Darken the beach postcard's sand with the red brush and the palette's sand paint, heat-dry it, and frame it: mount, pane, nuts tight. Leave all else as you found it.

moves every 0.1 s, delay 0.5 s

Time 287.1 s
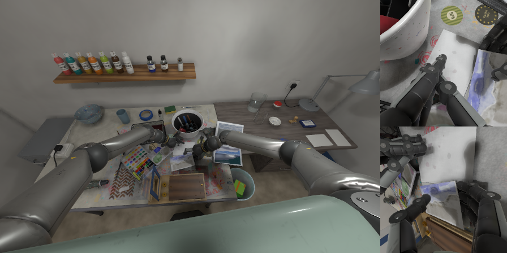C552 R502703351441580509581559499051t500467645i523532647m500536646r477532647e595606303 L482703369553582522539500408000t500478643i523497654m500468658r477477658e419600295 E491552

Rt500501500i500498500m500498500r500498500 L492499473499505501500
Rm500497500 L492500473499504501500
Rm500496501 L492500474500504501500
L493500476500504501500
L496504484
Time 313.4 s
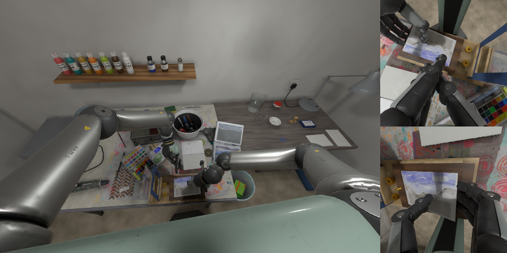C552 R510700305475596510596524514041t500470645i523532646m500529647r477529647e600605300 L480682321519581444405500468000t500478643i523497654m500468658r477491655e437573311 E491552

R495501498501500494500t500495500i500504500m500504500r500505500
R496500499501500494500t500497500i500501500m500502500r500502500
R499499499t500495500i500503499m500505500r500505500
R502498499500500498500t500497500i500501500m500502500r500502500
R504498499t500495500i500503500m500505500r500505500
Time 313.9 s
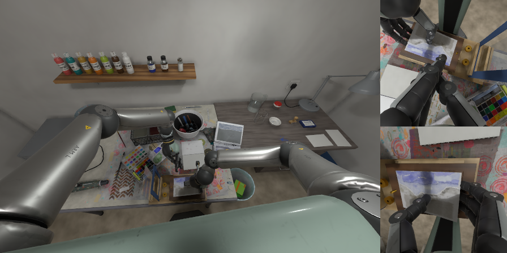C552 R508700304486598512598512514052t500465645i523539647m500534647r477534647e590609304 L480682322519581444405500468000t500478643i523497654m500468658r477491655e437573311 E491552

R504499500t500492500i500507500m500507500r500507500
Rt500491500i500510499m500509500r500509500
R500499499i500509499
hold
Ri500500501
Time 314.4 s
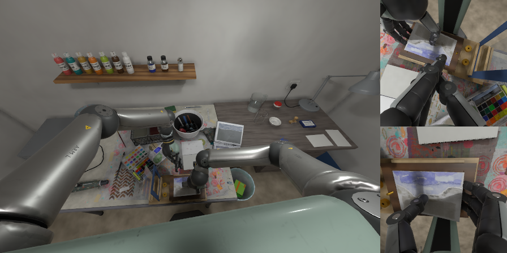C552 R508700304493599513599505514061t500460645i523542646m500539647r477539647e585610305 L480682322519581444405500468000t500478643i523497654m500468658r477491655e437573311 E491552

Ri500497501
Ri500496501
Ri500497500
L500499498
hold
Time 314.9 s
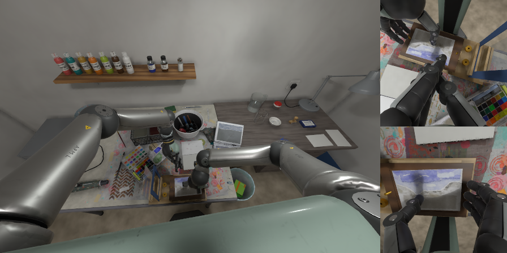C552 R508700304493599513599505514078t500452645i523552646m500547647r477547647e585610305 L480682322519581444405500468000t500478643i523497654m500468658r477491655e437573311 E491552

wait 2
R502490499501500503500
R506480499501500507500
R510473500501500510500i500499500
R515470499501500512500t500501500i500498500m500498500r500498500
R526474496500501513500t500504500i500495500m500495500r500495500
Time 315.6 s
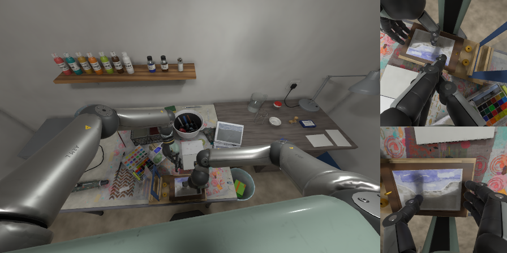C552 R508700304493599513599505514079t500451645i523548647m500548647r477548647e585610305 L480682321519581444405500468000t500478643i523497654m500468658r477491655e437573311 E491552

R539479493500501513500t500506500i500493500m500494500r500494500 L501500498
R546483492501501512500t500509500i500495500m500495500r500495500 L508502493
R549484491501501513500t500510500i500494500m500494500r500494500 L515505488500498500500
R549485491501501513500t500509500i500493500m500492500r500492500 L522509483500497500500
R547485492501501512500t500510500i500490500m500490500r500490500 L526511479500497500500
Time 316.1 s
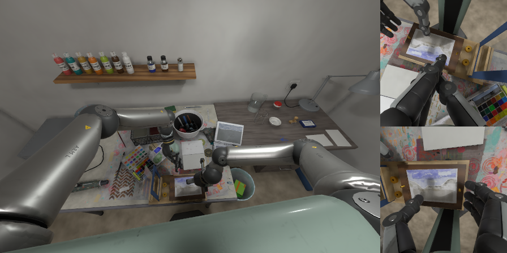C552 R516687304476596514596523514077t500452645i523546646m500546647r477546647e608600299 L480682321519581444405500468000t500478643i523497654m500468658r477491655e437573311 E491552

R539487493501501510500t500505500i500489500m500489500r500489500 L530512477501497499500
R529491495501501508500t500505500i500495500m500495500r500495500 L529512479501497499500
R515495497501500505500t500505500i500495500m500496500r500496500 L528512479500497500500
Rt500505499i500498499 L528512480500497500500e513512496
R500500499t500501500i500499500 L521513482500497500500
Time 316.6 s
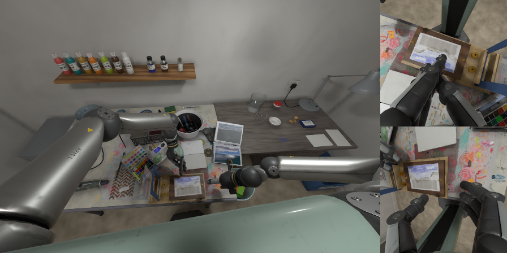C552 R540678300455588516589543512054t500464645i523536647m500536647r477536647e637576275 L489686315520581444406500465000t500478643i523497654m500468658r477491655e438578310 E491552

Rt500502500i500499500m500498500r500498500 L512514486
Rt500507499i500496500m500496499r500496499 L505515489
Rt500501500i500499500m500499500r500499500 L501515491
L499511494
L499507497
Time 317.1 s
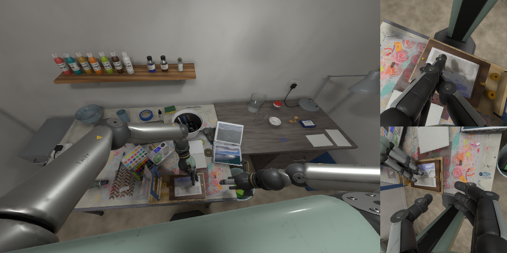C552 R548676299448584517586550513042t500470645i523529646m500529647r477529647e642567268 L504692306523581446408500461000t500478643i523497654m500468658r477491655e441584308 E491552

Rm500501500r500501500 L499504499
L500503499
L499503498
L497502497
L496502497500500500500
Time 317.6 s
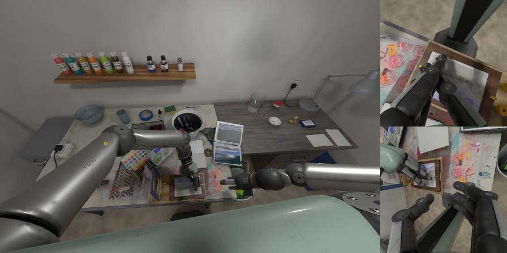C552 R549676299449584517586550513038t500472644i523527646m500527647r477527647e642567268 L506699302524581446409500460000t500478643i523497654m500468658r477491655e445590305 E491552

L496502496
L496502495
L496502495r500499501
L496503494
L496503494
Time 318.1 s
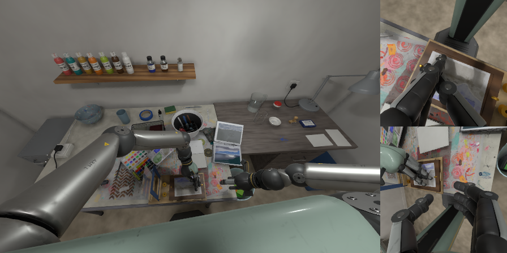C552 R548676300449584517586550513039t500471645i523528646m500528647r477528647e642567268 L506700302524581446409501459000t500478643i523497654m500468658r477492655e444590305 E491552

L496503494r500499500
hold
Lr500502500
Lr500502499
Lr500500499
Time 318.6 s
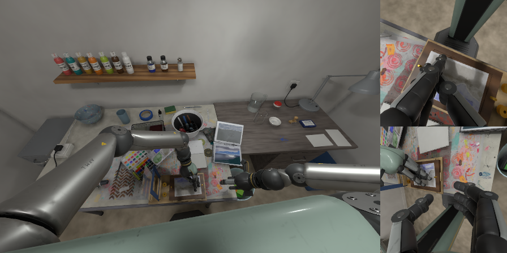C552 R548676300449584517586550513039t500471645i523528646m500528647r477528647e642567268 L505700301524581447409501459000t500478643i523497654m500468658r477489656e442590305 E491552

hold
Lr500502499
L497503495r500502499
L496502495r500501500
L495502494r500504499
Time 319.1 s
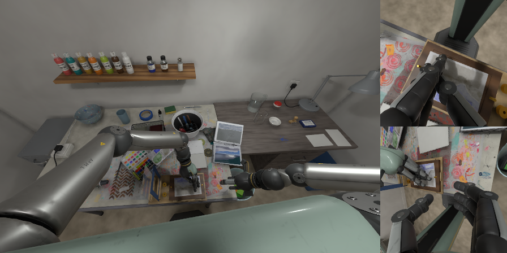C552 R548676300449584517586550513039t500471645i523528646m500528647r477528647e642567268 L505700301525581447409501459000t500478643i523497654m500468658r477489656e441590305 E491552

L495502494
L495502494r500507498
L495502495r500508498
L496502495r500508498
L497501496r500504499
Lr500504499
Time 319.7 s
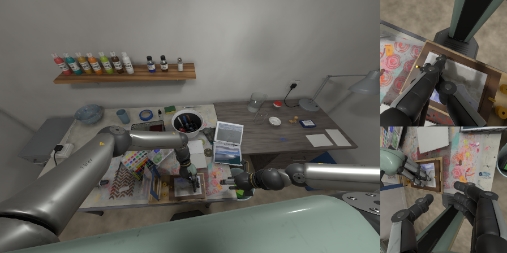C552 R548676299449584517586550513039t500471645i523528646m500528647r477528647e642567268 L504700300525581447409501459000t500478643i523497654m500468658r477487656e440590305 E491552

Lr500504500
hold
Lr500502500
L498500498r500499500
L498495498r500499500
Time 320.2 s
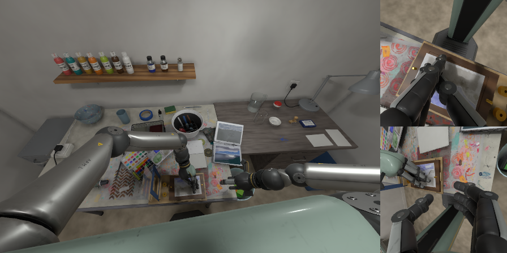C552 R548676300449584517586550513039t500471645i523528646m500528647r477528647e642567268 L503700298524581447409501459000t500478643i523497654m500468658r477493654e439590305 E491552

L497488498r500498501
L497482501r500497501
R498500500t500498500i500502500m500501500r500501500 L494480504
R490505504499500500500 L486480514r500496500
R480510509498500501500t500498500m500502500r500502500 L477482522r500498500e492481507
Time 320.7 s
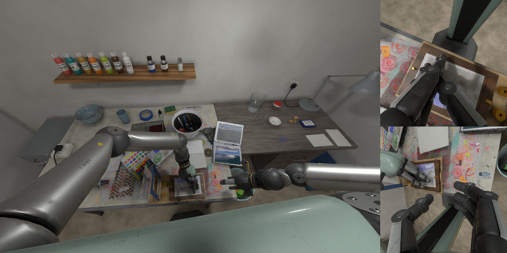C552 R548676300449584517586550513039t500471645i523528646m500528647r477528647e642567268 L503700298524581446409500459000t500478643i523497654m500468658r477495655e439590305 E491552

R470515515497501502500t500497500i500503500m500503500r500503500 L473483528r500496501
R464518519497501503500i500502500m500502500r500502500 L473485528
R461519520497500503500t500496500i500504500m500504500r500504500 L472485529
R462519519497500502500t500498500i500502500m500502500r500502500 L473485527r500496501
R462519519497501502500t500495500i500504500m500505500r500505500e471529528 L478487522r500496500
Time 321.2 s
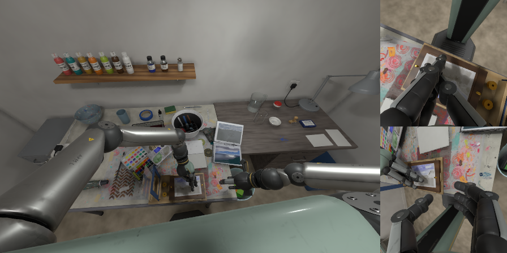C552 R546678301448584516586550512041t500470645i523529646m500529647r477529647e640572272 L499690303524581446409500459000t500478643i523497654m500468658r477494655e433582308 E491552

R464519518497501502500 L484490515
R473517512m500503500r500503500 L491494508
R481516506499500501500 Lr500498500
R488515501
R491513499
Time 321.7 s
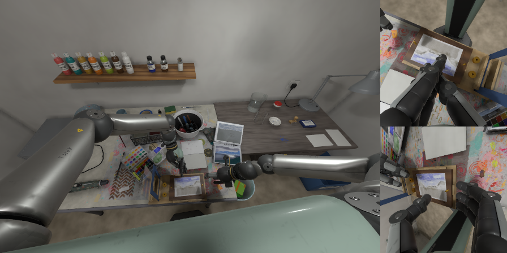C552 R526688311444582512583555508048t500467644i523533646m500532647r477532647e627590285 L484682318524581446409500459000t500478643i523497654m500468658r477490656e431574310 E491552

R495509499 Lr500496501
R497505500
Lr500495501
Lr500496501
hold
